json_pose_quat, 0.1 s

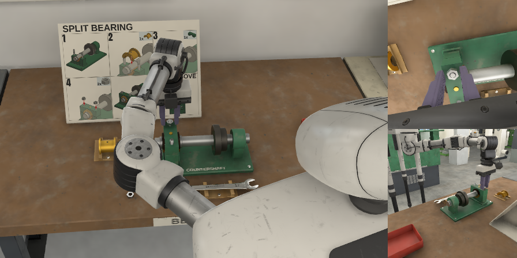R 865 -9 1002, 0 0 -100, -24 -97 0, 26. Camera -80 343 1908, 67 -30 -68, -39 -92 3
{"arm": {"position": [0.865, -0.009, 1.002], "rotation": [0.001, 0.993, -0.121, -0.001], "gripper": 0.026}}

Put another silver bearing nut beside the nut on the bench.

{"arm": {"rotation": [0.001, 0.931, -0.366, -0.001]}}
